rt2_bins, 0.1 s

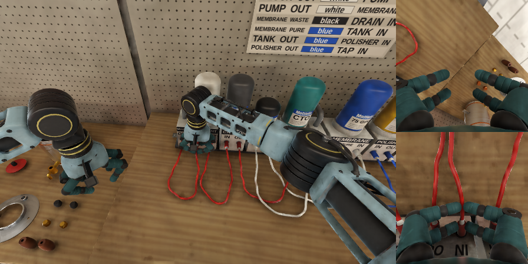R 560 3 46, 3 0 -100, 11 99 0, 2, tips 19 -8 109, 19 10 109, -19 12 108, -19 -13 108. L 376 242 147, 0 0 -100, -56 83 0, 37, tips 19 27 111, 19 -26 110, -19 -26 110, -19 26 110. Base. Head 0 45. Camera 137 1 566, 70 0 -71, 0 -100 0

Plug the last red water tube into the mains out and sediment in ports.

0 128 128 128 128 128 128 234 128 124 129 128 131 129 128 130 129 128 126 130 128 128 128 128 128 128 171 128 128 128 128 128 128 128 128 128 128 128 128 128 128 128 128 128
